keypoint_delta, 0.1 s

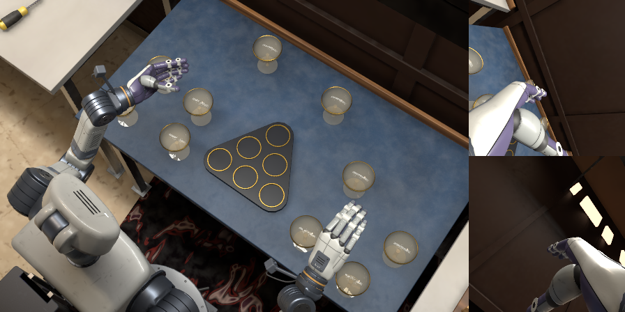R 197 1427 423, 69 26 68, 4 -94 33, 96, tips 15 -12 123, 21 106 124, 4 106 125, -13 107 122, -28 104 102. L -210 1459 832, 99 -13 -4, -9 -42 -91, 96, tips 15 12 123, 21 -106 124, 4 -106 125, -13 -107 122, -28 -104 102. Base. Camera 2560, -4 92 38, 100 5 0

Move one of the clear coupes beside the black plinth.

R522527507390545520490571511t500500500i500500500m500500500r500500500l500500500 L500500500 B500500500
